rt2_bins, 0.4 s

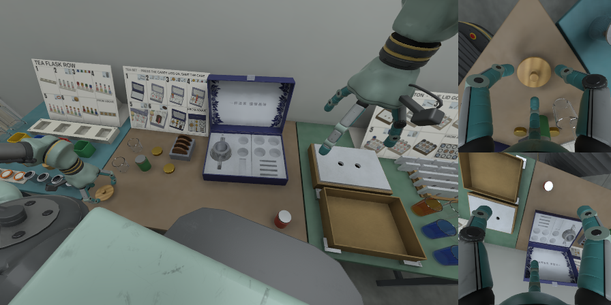R 441 -105 411, 0 0 -100, 0 100 0, 142, tips 0 -82 147, 71 41 147, -71 41 147. L 200 615 44, 0 0 -100, 0 100 0, 76, tips 0 46 147, 40 -23 147, -40 -23 147. Base. Head 22 52. Camera 94 30 690, 56 23 -79, 37 -93 0

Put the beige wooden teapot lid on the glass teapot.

0 128 128 128 128 128 128 0 128 128 128 128 128 128 128 128 128 128 128 119 128 128 128 177 128 118 128 120 133 127 136 132 128 128 128 128 128 128
